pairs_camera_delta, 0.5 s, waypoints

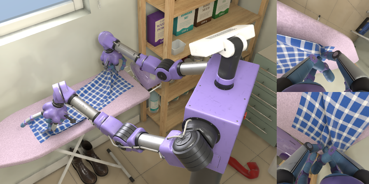R -147 -133 1872, 15 64 75, -54 -59 61, 0, tips 0 -7 177, -26 0 113, 0 11 178, -47 0 179. L -467 192 1549, -38 73 57, 29 68 -68, 0, tips 0 3 174, -25 0 114, 0 -15 181, -139 0 161. Camera 1255, -2 -72 -69

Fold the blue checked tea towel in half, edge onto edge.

R: position x=+1 y=-3 z=-2 rotation rx=-0.1 ry=+0.2 rz=-0.2 thumb thumb_x=+0 thumb_y=+5 thumb_z=-2 index index_x=+0 index_y=+0 index_z=+1 middle middle_x=+0 middle_y=-8 middle_z=-5 ring ring_x=+0 ring_y=+0 ring_z=+0 | L: position x=-1 y=-2 z=-3 rotation rx=-0.1 ry=+0.0 rz=-0.1 thumb thumb_x=+0 thumb_y=-4 thumb_z=-2 index index_x=+0 index_y=+0 index_z=+0 middle middle_x=+1 middle_y=+3 middle_z=-2 ring ring_x=+0 ring_y=+0 ring_z=+0
